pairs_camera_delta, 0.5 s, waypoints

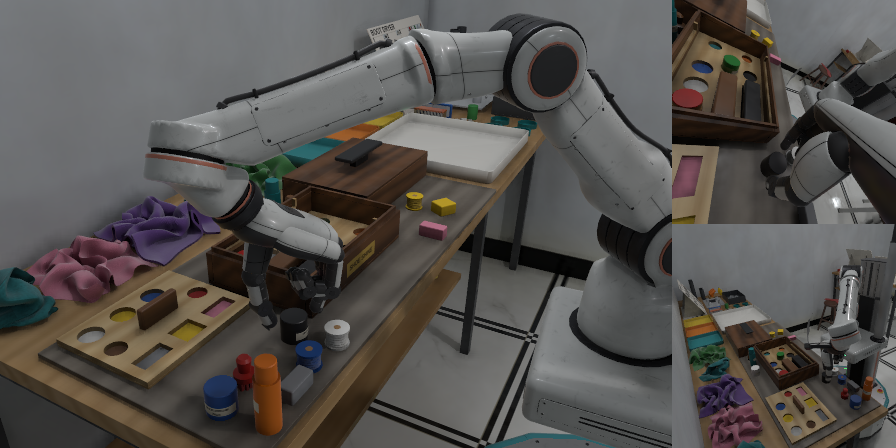R -58 118 839, 0 90 45, 86 -22 46, 32, tips 22 28 177, 22 102 178, 9 62 105, -14 57 94, -30 55 84. Camera 536, 1 -90 -44

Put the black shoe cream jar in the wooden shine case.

position x=+0 y=+8 z=+4 rotation rx=-0.2 ry=-0.1 rz=+0.1 grip=-1 thumb thumb_x=+0 thumb_y=+2 thumb_z=+0 index index_x=+0 index_y=+1 index_z=+0 middle middle_x=+0 middle_y=+0 middle_z=+1 ring ring_x=+0 ring_y=+1 ring_z=+0 little little_x=+0 little_y=+0 little_z=+0
